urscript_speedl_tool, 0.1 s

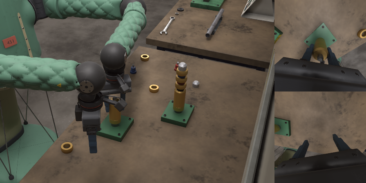R -116 741 830, 0 100 0, 7 0 -100, 82. L -68 813 1077, 0 100 0, -97 0 -23, 44. Camera 914, 1 57 82, 100 -2 0

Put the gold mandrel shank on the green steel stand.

speedl(in_tool([0.000, 0.000, 0.000, 0.00, 0.00, 0.00]), a=5) # right
rq_move(65) # right
speedl(in_tool([0.000, 0.000, 0.000, 0.00, 0.00, 0.00]), a=5) # left
rq_move(121) # left
